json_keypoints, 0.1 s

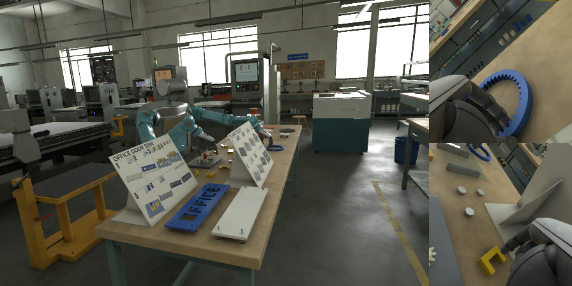R 593 -208 102, -1 0 -100, 70 71 0, 58, tips 15 -3 125, 15 96 126, 6 44 74. L 699 361 15, 0 0 -100, -95 -33 0, 11, tips 15 -33 124, 21 -58 126, 4 -60 125. Base. Camera 1495 -1387 518, -57 79 -23, 82 58 -6
{"right": {"points": [594.3, -208.2, 221.9, 565.7, -235.8, 102.1, 620.8, -180.2, 101.7], "thumb": [14.7, -3.2, 124.5], "index": [15.0, 96.5, 125.5], "middle": [6.4, 43.7, 73.8]}, "left": {"points": [698.9, 360.9, 135.0, 684.0, 356.1, 15.0, 713.4, 366.2, 15.0], "thumb": [15.1, -32.9, 124.1], "index": [21.1, -58.3, 125.5], "middle": [4.1, -59.5, 124.8]}, "base": [0.0, 0.0, 0.000]}

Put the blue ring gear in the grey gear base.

{"right": {"points": [594.3, -209.0, 221.6, 566.8, -236.9, 101.6, 622.6, -181.9, 101.6], "thumb": [14.8, -3.6, 124.5], "index": [15.0, 96.7, 125.5], "middle": [6.5, 43.7, 73.9]}, "left": {"points": [698.8, 360.3, 148.5, 689.3, 357.2, 28.5, 708.2, 363.7, 28.5], "thumb": [17.2, -53.3, 116.7], "index": [20.1, -44.3, 120.1], "middle": [4.1, -54.1, 122.4]}, "base": [0.1, 0.0, 0.000]}
